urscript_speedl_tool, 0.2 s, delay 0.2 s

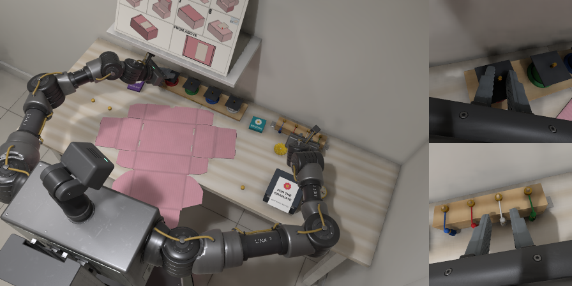R 375 1292 748, 34 64 69, 90 0 -44, 28. L -149 1288 1045, 63 62 47, 60 0 -80, 19. Camera 2138, 2 87 49, 100 -3 0

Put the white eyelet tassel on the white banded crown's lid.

speedl(in_tool([0.000, 0.000, 0.000, 0.00, 0.00, 0.00]), a=5) # right
rq_move(190) # right
speedl(in_tool([-0.074, -0.019, -0.133, 0.07, 0.04, -0.08]), a=5) # left
rq_move(212) # left
